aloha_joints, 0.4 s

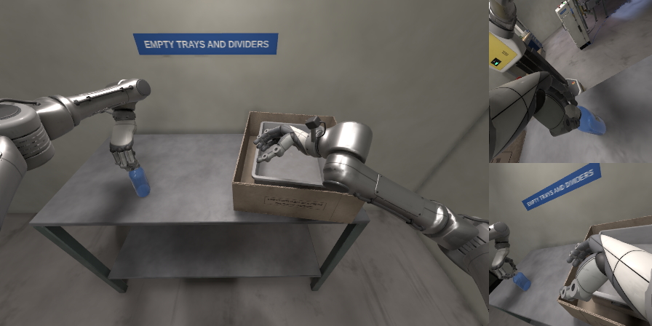R joints 39 49 -37 133 41 -58 100, 588 -50 262, 2 82 -56, 100 -3 0, 54, tips 13 16 134, 25 86 135, 6 85 135, -11 86 131. L joints 82 49 -81 53 115 -116 -151, 662 397 152, 0 0 -100, 99 11 0, 25, tips 15 -26 134, 26 -65 135, 6 -71 135, -11 -63 131. Torso joints 657. Camera 139 -1 604, 75 -1 -66, -1 -100 0
[1.423, 0.858, -1.413, 0.931, 2.006, -2.026, -2.631, 0.25, 0.015, -0.026, 0.134, 0.026, -0.065, 0.135, 0.006, -0.071, 0.135, -0.011, -0.063, 0.131, 0.684, 0.852, -0.637, 2.324, 0.723, -1.011, 1.739, 0.52, 0.013, 0.016, 0.134, 0.025, 0.086, 0.135, 0.006, 0.085, 0.135, -0.011, 0.086, 0.131, 0.657]

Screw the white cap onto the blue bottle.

[1.454, 0.886, -1.430, 0.936, 2.112, -1.999, -2.479, 0.10, 0.019, -0.064, 0.120, 0.022, -0.046, 0.127, 0.006, -0.058, 0.131, -0.011, -0.063, 0.131, 0.693, 0.844, -0.640, 2.325, 0.719, -1.021, 1.745, 0.72, 0.011, 0.004, 0.134, 0.025, 0.098, 0.135, 0.006, 0.098, 0.135, -0.011, 0.098, 0.131, 0.654]
